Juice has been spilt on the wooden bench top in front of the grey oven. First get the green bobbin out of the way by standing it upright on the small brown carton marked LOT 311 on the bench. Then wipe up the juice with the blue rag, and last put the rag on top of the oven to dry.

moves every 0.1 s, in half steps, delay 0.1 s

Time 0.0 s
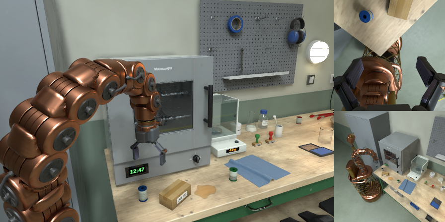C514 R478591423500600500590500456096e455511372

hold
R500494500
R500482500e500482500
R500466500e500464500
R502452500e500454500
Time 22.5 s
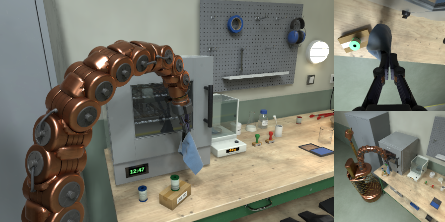C514 R516571461523594523577467555002e468497399

R496406458524500476500
R496422464520500480500
R497444474517500484500
R499468486509500491500
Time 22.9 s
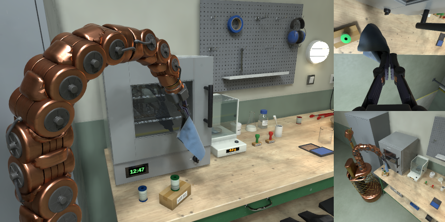C514 R515555454537586536571449549002e459491384

R500488496
hold
hold
hold
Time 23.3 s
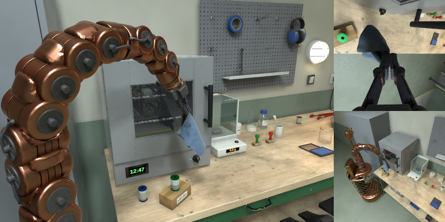C514 R515553453538584538570447548002e457490380

hold
hold
hold
hold
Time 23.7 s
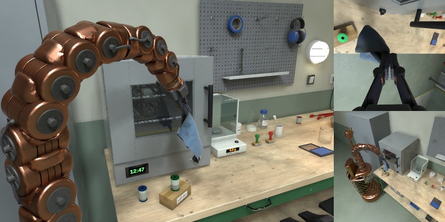C514 R515553453538584538570447548002e457490380

hold
hold
hold
hold
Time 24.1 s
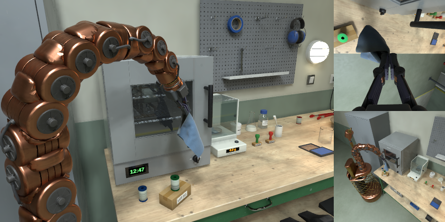C514 R515553453538584538570447548002e457490380

hold
hold
hold
hold
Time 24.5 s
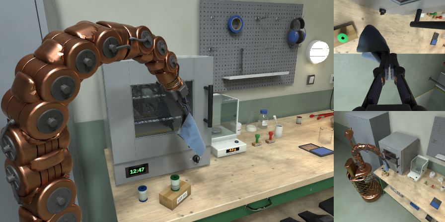C514 R515553453538584538570447548002e457490380

hold
hold
hold
hold
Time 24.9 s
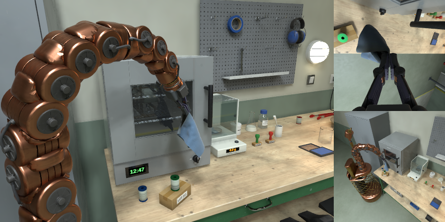C514 R515553453538584538570447548002e457490380

hold
hold
hold
hold
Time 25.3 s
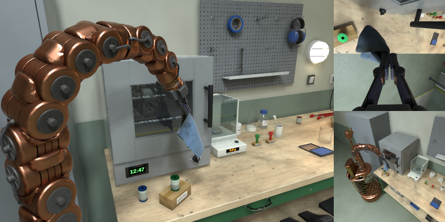C514 R515553453538584538570447548002e457490380

hold
hold
hold
hold
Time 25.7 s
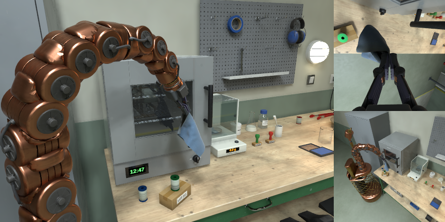C514 R515553453538584538570447548002e457490380

hold
hold
hold
hold
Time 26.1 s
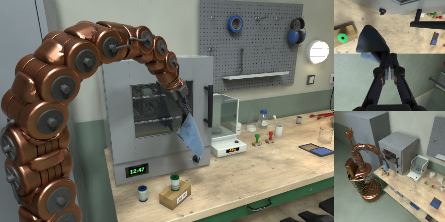C514 R515553453538584538570447548002e457490380

hold
hold
hold
hold
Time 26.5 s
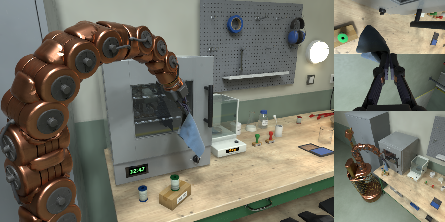C514 R515553453538584538570447548002e457490380

hold
hold
hold
hold
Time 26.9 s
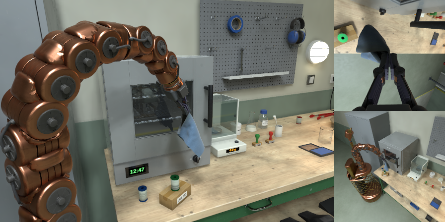C514 R515553453538584538570447548002e457490380

hold
hold
hold
R497518506
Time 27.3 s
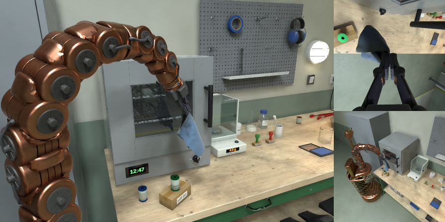C514 R515553453538584538570447548002e457490380

R494540517498500500500
R491564529494500503500
R490582537494502505500
R488598541493502507500
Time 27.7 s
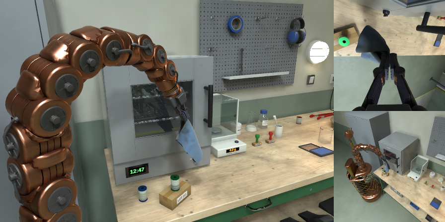C514 R513565458537586535571449549002e458493389

R484602544493500507500
R484600546492500505500
R484600542493500507500
R492600537493500507500
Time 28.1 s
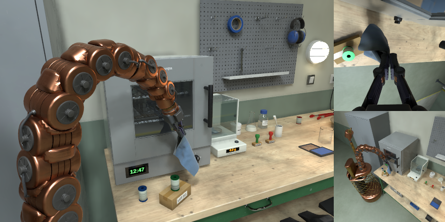C514 R510587467533590529573456552002e461501405

R497600530493500507500
R504604520491500509500
R513600509491500511500
R522598498491500513500
